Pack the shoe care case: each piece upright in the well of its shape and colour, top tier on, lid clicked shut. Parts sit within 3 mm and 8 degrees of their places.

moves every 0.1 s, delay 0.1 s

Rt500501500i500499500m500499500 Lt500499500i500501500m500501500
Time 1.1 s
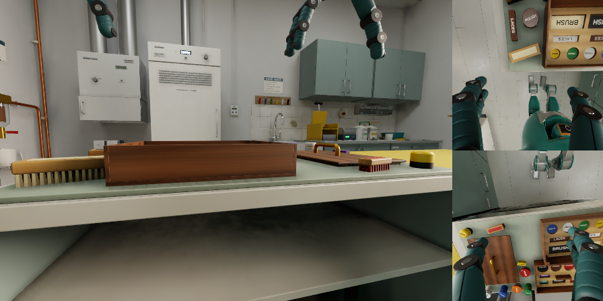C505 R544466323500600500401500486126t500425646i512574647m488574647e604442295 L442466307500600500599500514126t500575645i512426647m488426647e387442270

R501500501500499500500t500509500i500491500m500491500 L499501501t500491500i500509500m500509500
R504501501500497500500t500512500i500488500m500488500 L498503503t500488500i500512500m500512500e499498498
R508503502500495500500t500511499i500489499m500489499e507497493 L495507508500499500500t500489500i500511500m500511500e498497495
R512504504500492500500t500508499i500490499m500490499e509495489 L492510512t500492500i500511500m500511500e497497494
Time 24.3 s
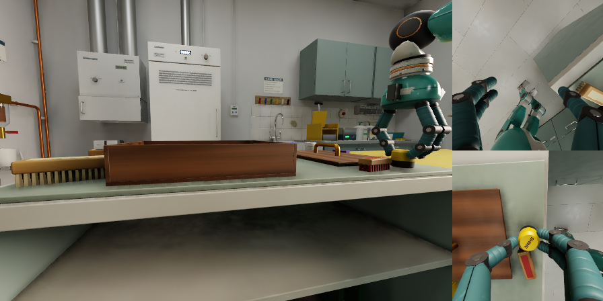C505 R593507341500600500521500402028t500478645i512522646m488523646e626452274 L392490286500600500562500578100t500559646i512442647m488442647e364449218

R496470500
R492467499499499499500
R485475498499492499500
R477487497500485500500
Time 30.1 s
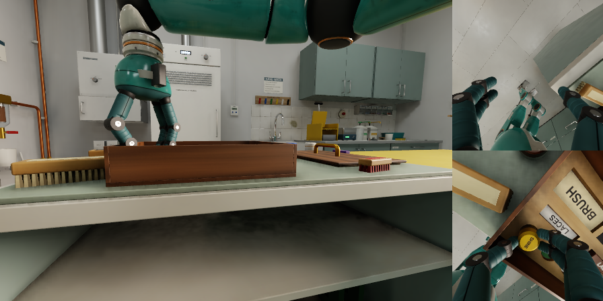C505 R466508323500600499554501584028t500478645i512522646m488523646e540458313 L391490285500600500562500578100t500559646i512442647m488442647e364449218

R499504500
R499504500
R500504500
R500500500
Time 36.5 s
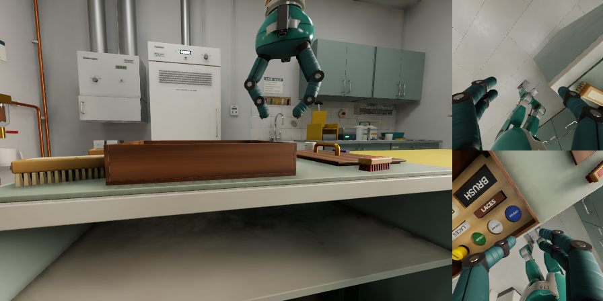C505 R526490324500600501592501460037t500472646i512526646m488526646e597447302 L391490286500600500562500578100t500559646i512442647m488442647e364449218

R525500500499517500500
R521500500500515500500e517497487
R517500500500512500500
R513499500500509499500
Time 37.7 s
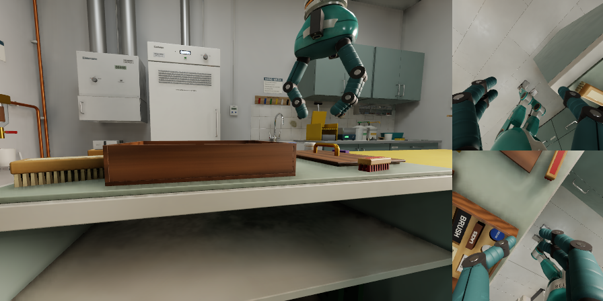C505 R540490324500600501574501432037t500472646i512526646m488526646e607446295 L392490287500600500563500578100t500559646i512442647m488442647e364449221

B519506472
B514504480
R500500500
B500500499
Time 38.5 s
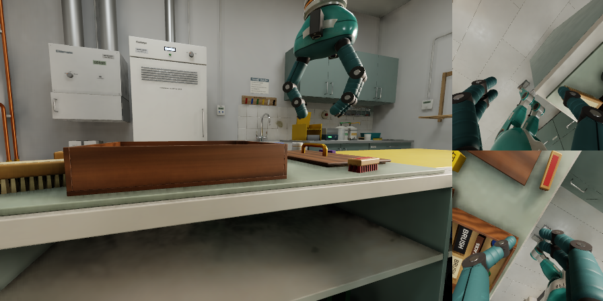C505 R540490325500600500574500432037t500472646i512526646m488526646e607446295 L392490287500600500563500578100t500559646i512442647m488442647e364449220

B505502492
B506502491
B507502490
B508502489
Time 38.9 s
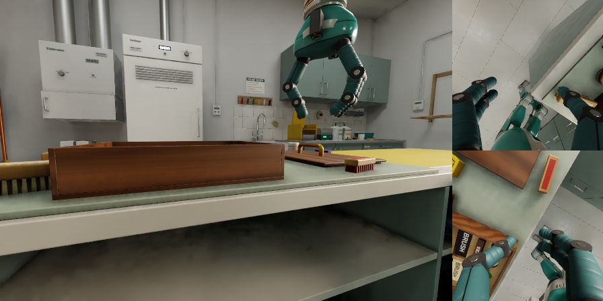C505 R540489323500600501574500432037t500472646i512526646m488526646e607446293 L392489285500600500563500578100t500559646i512442647m488442647e364449218

B508502488
B508502487
B509503487
B509503486
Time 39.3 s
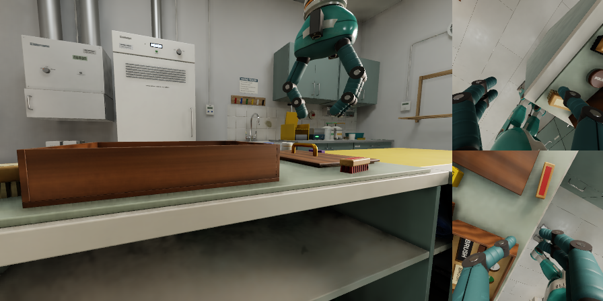C505 R543489327500600501573500432037t500472646i512526646m488526646e609445296 L395489290500600500563500578100t500559646i512442647m488442647e366448223

B509503485
B510503485
B510503485
B510503485
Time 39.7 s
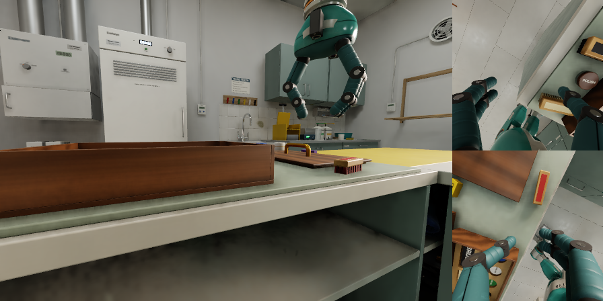C505 R541490326500600501573500432037t500472646i512526646m488526646e608446295 L393490289500600500563500577100t500559646i512442647m488442647e365450222

B510503484
B510503484
B510503485
B510503485
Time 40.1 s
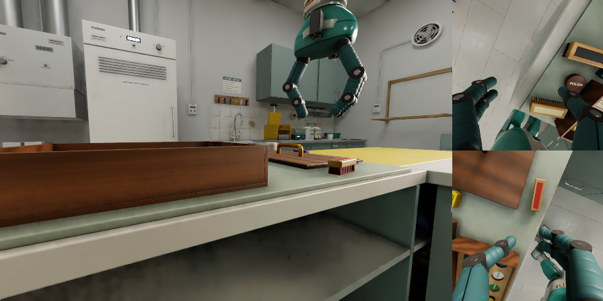C505 R540489327500600501573500432037t500472646i512526646m488526646e607446296 L392490291500600500564500577100t500559646i512442647m488442647e363449224

B510503486
B509503486
B508503487
B508502487
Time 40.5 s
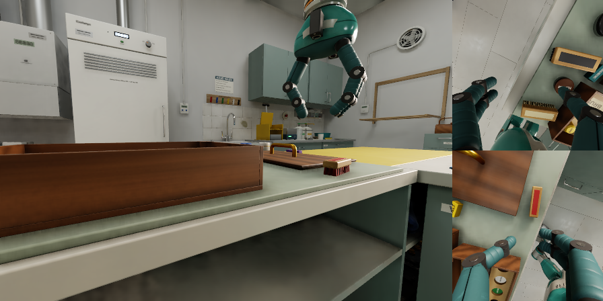C505 R543488321500600501573500432037t500472646i512526646m488526646e610445290 L395488284500600500563500577100t500559646i512442647m488442647e367448217

B508502488
B507502489
B506502491
B506502492
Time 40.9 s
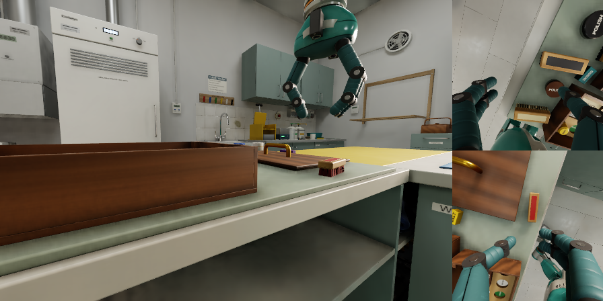C504 R540489324500600500574500432037t500472646i512526646m488526646e607445294 L393489286500600500563500578100t500559646i512442647m488442647e365448219

B505502492
B504501493
B503501495
B502501497
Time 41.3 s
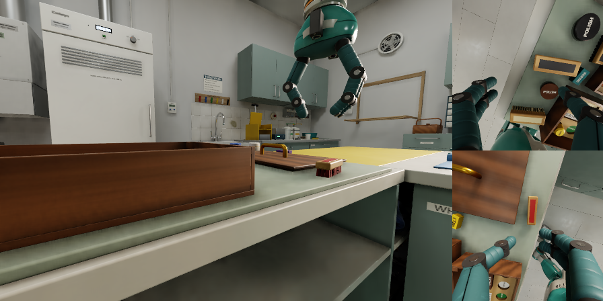C505 R539488324500600501574500433037t500472646i512526646m488526646e606445295 L391488286500600500562500578100t500559646i512442647m488442647e364448219

B502500498
hold
hold
hold
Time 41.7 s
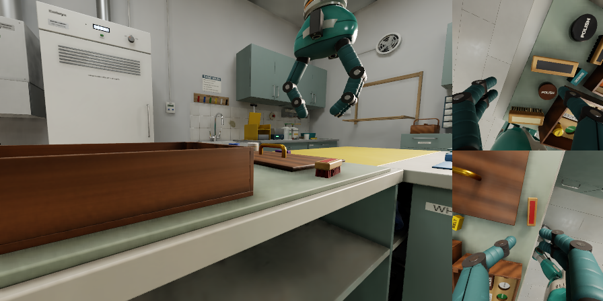C505 R540487325500600500574500433037t500472646i512526646m488526646e607444295 L392487287500600500563500578100t500559646i512442647m488442647e364447220

hold
hold
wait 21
L501501503t500506500i500493500m500493500
L502502506500501500500t500511500i500488500m500488500
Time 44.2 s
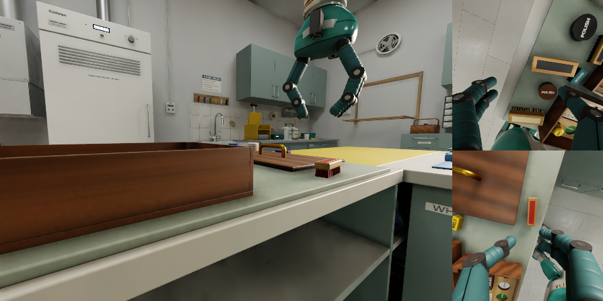C505 R540487325500600501574500433037t500472646i512526646m488526646e607444295 L392487287500600500563500578101t500560646i512442647m488442647e364447220

L504503511500502500500t500510500
L505504517500503500500
L507506523500504500500
L508508526500505500500
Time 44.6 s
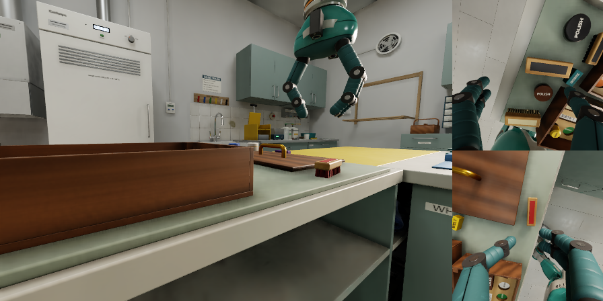C505 R540487325500600501574500433037t500472646i512526646m488526646e607444295 L394489293500600500565500576124t500571646i512430647m488430647e364447228

L508513525501504500500
L507519521501503500500
L505520513
L502518505
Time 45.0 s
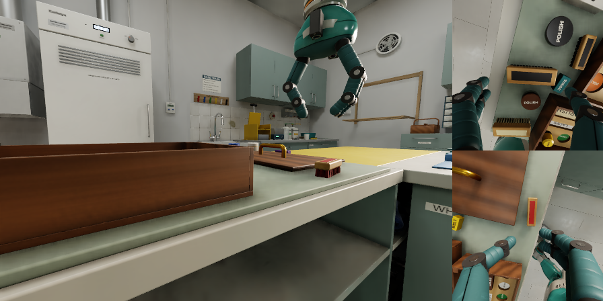C505 R540487325500600501574500433037t500472646i512526646m488526646e607444295 L397496303500600500570500572124t500571646i512430647m488430647e365448236

L500513501
L500509500
hold
hold
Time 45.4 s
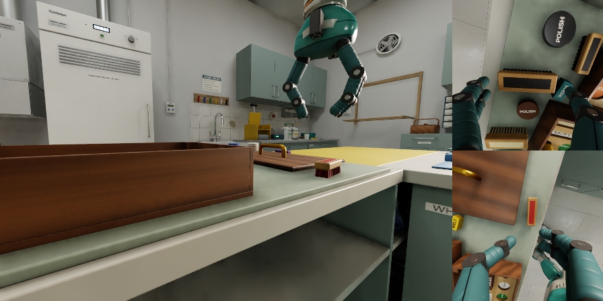C505 R540487325500600501574500433037t500472646i512526646m488526646e607444295 L397501304500600500570500572124t500571646i512430647m488430647e365449236

L500500500
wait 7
L500501500500501500500
L500503500
L499505500
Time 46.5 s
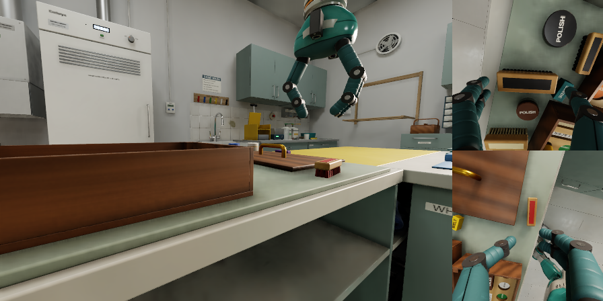C505 R540487325500600501574500433037t500472646i512526646m488526646e607444295 L397501304500600500570500572124t500571646i512430647m488430647e365449236

L499505501
L500505501
L500506500500500501500
L500506500
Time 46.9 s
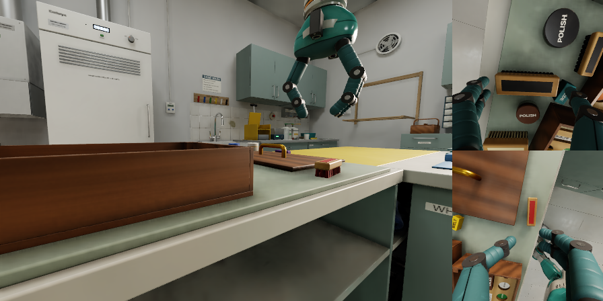C505 R540487325500600501574500433037t500472646i512526646m488526646e607444295 L397504304500600500570500571124t500571646i512430647m488430647e365449236

L500505500
L500505500
L500505500
L500504500
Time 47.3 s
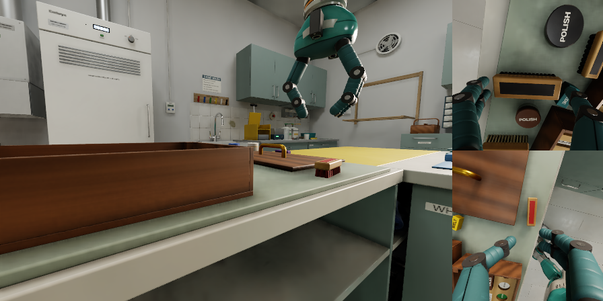C505 R540487325500600501574500433037t500472646i512526646m488526646e607444295 L397506304499600500570500571124t500571646i512430647m488430647e365450236

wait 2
Lt500499500
Lt500494500i500504500m500504500
Lt500495500
Lt500496500i500504500m500504500
Lt500498500i500504500m500504500
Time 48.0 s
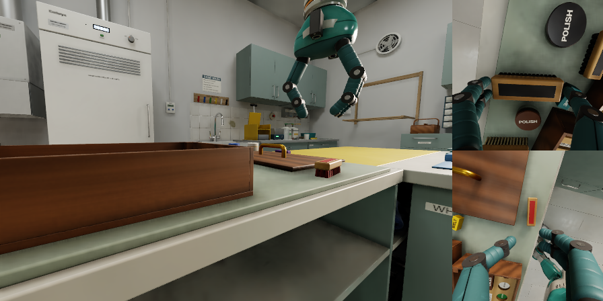C505 R540487325500600501574500433037t500472646i512526646m488526646e607444295 L397507304499600500570500571114t500565646i512435647m488435647e365450236

Li500504500m500504500
Li500504500m500504500
Li500501500m500501500
Lt500492502i500504501m500504501
Lt500486503i500508502m500508502
Lt500486503i500509502m500509502
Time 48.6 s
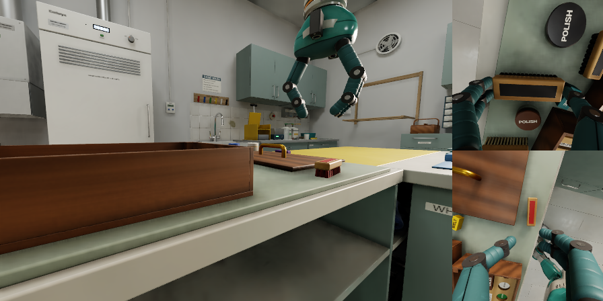C505 R540487325500600501574500433037t500472646i512526646m488526646e607444295 L397507304500600500570500571109t500564646i512437647m488437647e365450236

Lt500485502i500511502m500511502
hold
Lm500511501
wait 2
L499498499
L500495499
L500488500
